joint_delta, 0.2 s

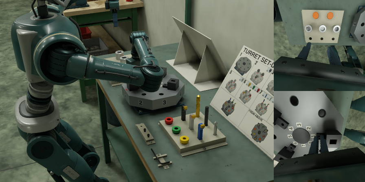R joints 72 17 -78 102 74 -100 160, 400 -10 106, 0 0 -100, -98 -20 0, 8. L joints 104 71 -82 106 100 -108 24, 405 360 282, 0 0 -100, -22 -98 0, 54. Torso joints 405. Base. Camera -49 -1308 798, 28 84 -47, 94 -34 -4

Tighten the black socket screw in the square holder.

R510504488501508511313515 L501500501502501499502500 B500500500
